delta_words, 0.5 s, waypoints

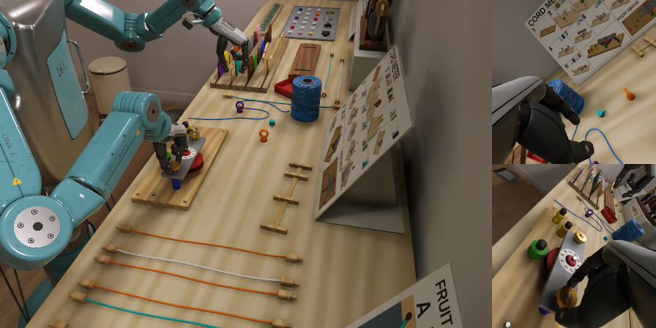R -173 557 765, 0 100 0, 42 0 91, 19, tips 12 23 124, 17 69 125, 6 44 69. L -38 468 1100, 0 100 0, -99 0 12, 17, tips 15 -25 124, 15 -69 126, 7 -44 74. Base. Camera 643, -1 59 81, 100 1 0

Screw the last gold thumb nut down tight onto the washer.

R right 0 close 19t492516499i510483498m500500499 L right 0 close 1t500499500i500500500m500500500 B500500500
